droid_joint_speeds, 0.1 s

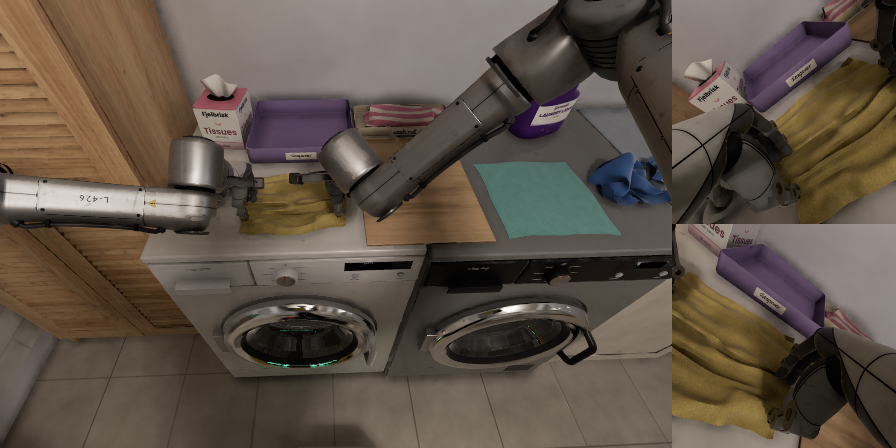R joints 105 30 -125 110 44 -52 128, 646 -2 35, 1 0 -100, 100 0 1, 39, tips 14 23 134, 25 78 135, 6 79 135, -11 79 131. L joints 68 62 -88 121 32 -66 93, 636 197 34, 2 0 -100, -100 -1 -2, 37, tips 14 -24 134, 25 -78 136, 6 -78 135, -11 -78 131. Torso joints 705. Base. Head 0 49. Camera 134 1 550, 66 0 -76, 0 -100 0

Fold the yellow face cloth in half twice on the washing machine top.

[0.00, -0.04, 0.02, -0.14, 0.09, 0.07, -0.10, 0.55, -0.011, -0.036, 0.000, 0.000, 0.038, 0.000, 0.000, 0.028, 0.000, 0.000, 0.023, 0.000, 0.02, -0.01, 0.01, -0.04, 0.04, 0.01, -0.03, 0.60, -0.011, 0.027, 0.000, 0.000, -0.032, 0.000, 0.000, -0.032, 0.000, 0.000, -0.028, 0.000, 0.000, 0.000, 0.000, 0.00, 0.00, 0.00]
